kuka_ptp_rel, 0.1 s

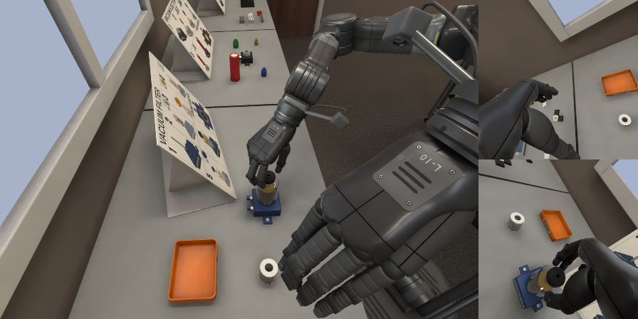R joints 66 62 -67 107 61 -61 31, 506 -272 980, 0 0 -100, 96 27 0, 44, tips 15 17 124, 24 76 125, 6 76 125, -10 40 66, -21 39 59. L joints 82 -7 -35 69 20 -109 37, 583 -15 1200, 0 0 -100, -100 0 0, 96, tips 15 12 123, 21 -106 124, 4 -106 125, -13 -107 122, -28 -104 102. Torso joints 343. Camera 716 47 1457, -26 -62 -74, -91 42 -3

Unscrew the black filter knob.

R: PTP_REL {A1 -0.16, A2 -1.93, A3 0.14, A4 1.14, A5 -4.97, A6 -6.36, A7 10.69}
R: GRIP(45.0)
